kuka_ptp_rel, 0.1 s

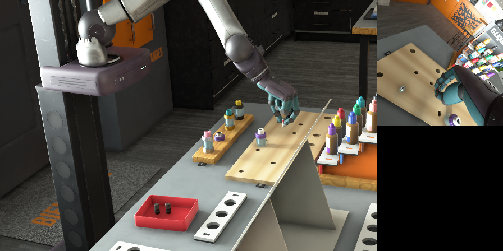R joints -36 65 -58 92 -75 -43 103, 656 25 59, 0 2 -100, 99 14 0, 3, tips 15 37 124, 24 54 125, 6 57 125, -10 40 58, -21 40 53. Torso joints 681. Base. Camera 1266 -1505 733, -48 79 -38, 87 49 -8

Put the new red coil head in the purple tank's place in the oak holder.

PTP_REL {A1 0.13, A2 -1.91, A3 -0.91, A4 4.44, A5 1.24, A6 -1.21, A7 -4.06}
GRIP(0.0)
SET_thumb({thumb_x -0.1, thumb_y 2.7, thumb_z -1.0})
SET_middle({middle_x 0.0, middle_y -2.0, middle_z -1.1})
SET_ring({ring_x 0.0, ring_y 1.3, ring_z -0.8})
